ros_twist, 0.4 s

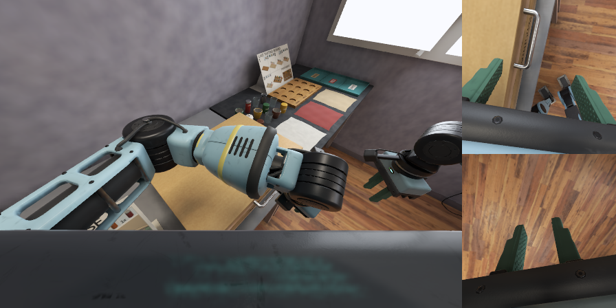R 314 -426 1013, 1 0 -100, 99 -16 1, 33. L 289 -147 1040, 35 -8 -93, -69 -69 -20, 88. Base. Head 0 49. Camera 92 0 1438, 66 0 -75, 0 -100 0

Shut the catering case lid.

right_twist: {linear: {x: 0.000, y: 0.000, z: 0.000}, angular: {x: 0.00, y: 0.00, z: 0.00}}
right_gripper: {position: 0.033}
left_twist: {linear: {x: -0.013, y: -0.002, z: 0.027}, angular: {x: 0.00, y: 0.00, z: 0.00}}
left_gripper: {position: 0.088}
cmd_vel: {linear: {x: 0.000, y: 0.000}, angular: {z: 0.000}}
head: {pan: 0.00, tilt: 0.00}
